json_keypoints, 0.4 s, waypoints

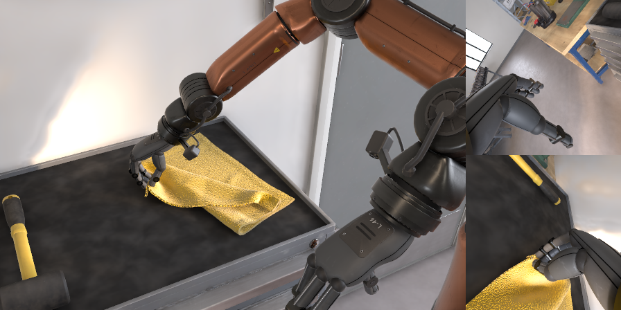R 420 -634 999, -1 0 -100, 87 -49 -1, 1, tips 13 36 102, 17 50 105, 3 49 104, -10 46 103. L 423 -74 1231, 0 0 -100, -100 0 0, 81, tips 13 10 103, 18 -89 104, 3 -89 105, -11 -90 102. Camera 688 193 1661, -40 -72 -57, -88 47 2
{"right": {"points": [421.7, -634.5, 1119.2, 411.2, -629.3, 999.3, 429.2, -639.5, 999.1], "thumb": [13.3, 36.3, 102.1], "index": [17.0, 50.4, 104.9], "middle": [3.1, 48.8, 104.0], "ring": [-10.4, 46.2, 102.6]}, "left": {"points": [423.3, -73.6, 1350.6, 373.0, -73.6, 1230.6, 473.6, -73.6, 1230.5], "thumb": [12.6, 10.3, 103.3], "index": [17.8, -89.0, 104.3], "middle": [3.4, -89.5, 105.3], "ring": [-10.6, -90.1, 102.1]}}

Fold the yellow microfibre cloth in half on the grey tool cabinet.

{"right": {"points": [409.0, -643.9, 1134.6, 402.1, -635.7, 1014.7, 419.1, -646.3, 1014.7], "thumb": [14.3, 46.3, 98.1], "index": [17.0, 41.4, 101.9], "middle": [3.1, 45.9, 103.0], "ring": [-10.4, 46.1, 102.5]}, "left": {"points": [423.2, -73.6, 1350.5, 372.9, -73.5, 1230.5, 473.5, -73.5, 1230.5]}}
